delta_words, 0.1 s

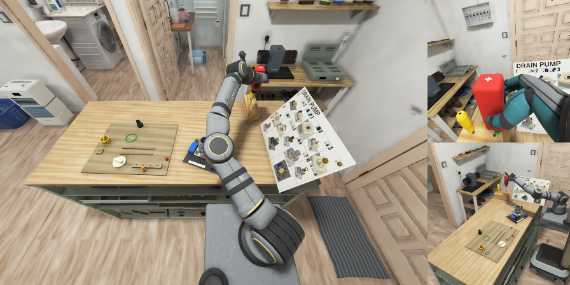R 213 393 678, 12 61 78, 98 5 -19, 36, tips 7 14 104, 20 61 105, 5 64 106. Base. Head 0 53. Camera 676, 0 80 60, 100 0 0

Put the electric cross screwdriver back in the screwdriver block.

R right 19 down 5 away 29 ccw 1 tipleft 1 close 15t506531491i498486497m499485495 B500500500 E501500
